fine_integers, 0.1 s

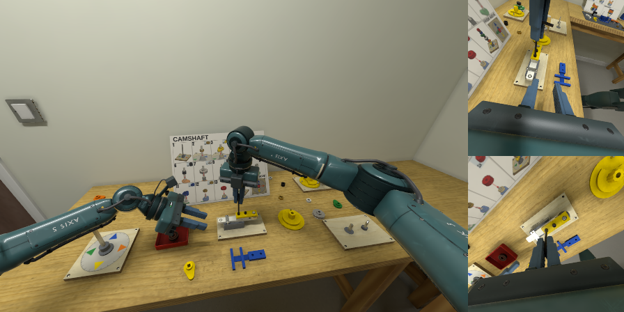R 509 -21 955, -1 1 -100, -26 -96 -1, 6. L 452 91 923, 11 -84 -53, -99 -14 0, 30. Base. Camera 120 -1 1315, 89 -1 -46, -1 -100 0
50893,-2116,95492,-31007,4165,181,621,45180,9061,92330,17309,-15080,9623,2971,0,0,0

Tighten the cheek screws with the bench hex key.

50885,-2144,95291,-31319,2123,169,45,45206,9058,92317,17310,-15078,9619,2971,0,7,2
